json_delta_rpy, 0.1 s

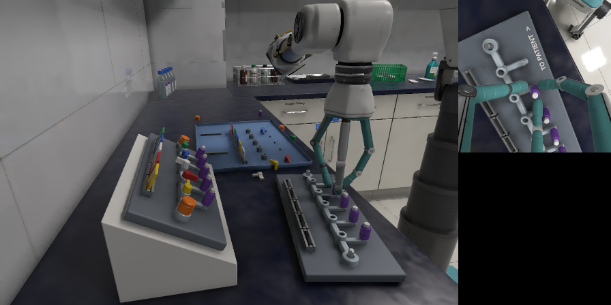R 488 -44 48, 1 0 -100, -1 100 0, 20, tips 0 -18 199, 14 3 198, -12 12 199. Base. Camera 947 233 326, -53 -75 -38, -81 58 -2

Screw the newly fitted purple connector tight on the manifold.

{"arm": {"grip": 0.17, "index": {"index_x": -0.9, "index_y": -0.7, "index_z": 1.3}, "middle": {"middle_x": -0.3, "middle_y": -0.5, "middle_z": 1.0}}}
